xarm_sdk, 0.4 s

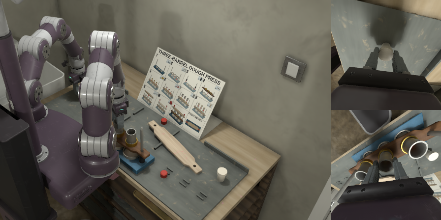R 333 0 168, 0 0 -100, 39 92 0, 40. L 460 388 65, 0 0 -100, 100 -9 0, 40. Base. Camera -467 -836 1226, 61 45 -65, 62 -78 4
right.set_servo_cartesian([333.4, -0.2, 168.5, -179.9, -0.1, 156.9])
right.set_gripper_position(360)
left.set_servo_cartesian([460.1, 388.4, 65.1, 179.9, 0.2, 85.1])
left.set_gripper_position(361)
base.move(0.0, 0.0, 0.0)

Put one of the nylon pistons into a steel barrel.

right.set_servo_cartesian([333.6, -0.9, 168.6, -179.7, -0.2, 109.4])
right.set_gripper_position(327)
left.set_servo_cartesian([460.2, 388.3, 64.6, 179.9, 0.2, 85.1])
left.set_gripper_position(332)
base.move(0.0, 0.1, 0.0)
